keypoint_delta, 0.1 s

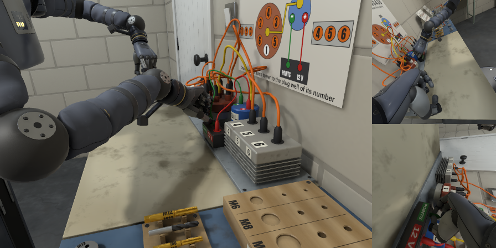R 61 262 671, 76 65 -1, 1 0 100, 0, tips 17 37 107, 18 57 111, 6 46 62, -10 43 56, -22 42 51. L -184 179 946, -15 98 -10, -53 0 85, 11, tips 17 -29 106, 18 -65 107, 7 -44 74, -10 -40 66, -22 -39 59. Base. Camera 321, -2 37 93, 100 6 0

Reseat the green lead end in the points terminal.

R499498498500500496500500505t503520485i505478482m500499502r500500501l500500500 L499500499499500504503500497t500500500i500500500m500500499l500500500 B500500500
